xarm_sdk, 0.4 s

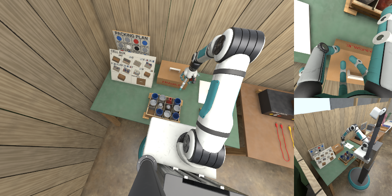R 615 4 164, 0 1 -100, 62 78 0, 38, tips 0 -27 147, 113 -37 129, 15 21 146, -15 22 146, -113 -37 129. Base. Camera 3 201 965, 41 10 -90, 24 -97 0
arm.set_servo_cartesian([614.7, 3.9, 163.5, 179.8, -0.4, 141.4])
arm.set_gripper_position(202)
arm.move_thumb(0.0, -27.0, 146.7)
arm.move_index(112.7, -36.8, 129.2)
arm.move_middle(15.5, 21.5, 146.4)
arm.move_ring(-15.5, 22.0, 146.2)
arm.move_little(-112.9, -36.8, 129.1)
base.move(0.0, 0.0, 0.0)

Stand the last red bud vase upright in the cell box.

arm.set_servo_cartesian([692.4, -54.6, 162.2, 179.8, -0.2, 146.1])
arm.set_gripper_position(201)
arm.move_thumb(0.0, -27.2, 146.7)
arm.move_index(113.7, -36.7, 129.1)
arm.move_middle(15.5, 21.0, 146.0)
arm.move_ring(-15.7, 21.3, 145.9)
arm.move_little(-112.3, -36.2, 129.4)
